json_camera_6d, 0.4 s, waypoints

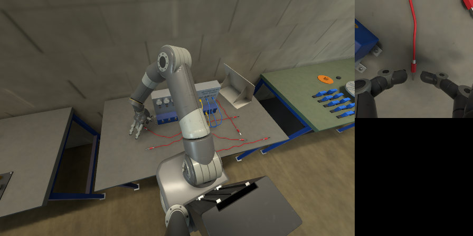R -257 57 953, -3 59 81, -55 67 -50, 23, tips 0 -24 158, 30 124 157, 0 22 160, -30 125 157. Base. Head -24 56. Camera 1698, 0 -55 -83
{"arm": {"position": [-0.257, 0.057, 0.953], "rotation": [0.835, 0.459, -0.304, -0.550, 0.669, -0.500], "gripper": 0.023, "thumb": [0.000, -0.024, 0.158], "index": [0.030, 0.124, 0.157], "middle": [0.000, 0.022, 0.160], "ring": [-0.030, 0.125, 0.157]}, "base": [0.000, 0.000, 0.000], "head": [-0.416, 0.986]}

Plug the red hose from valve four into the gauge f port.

{"arm": {"position": [-0.257, 0.068, 0.967], "rotation": [0.834, 0.460, -0.304, -0.551, 0.669, -0.500], "gripper": 0.013, "thumb": [0.000, -0.021, 0.157], "index": [0.030, 0.124, 0.156], "middle": [0.000, 0.019, 0.159], "ring": [-0.030, 0.124, 0.158]}, "base": [0.000, 0.000, 0.000], "head": [-0.415, 0.986]}
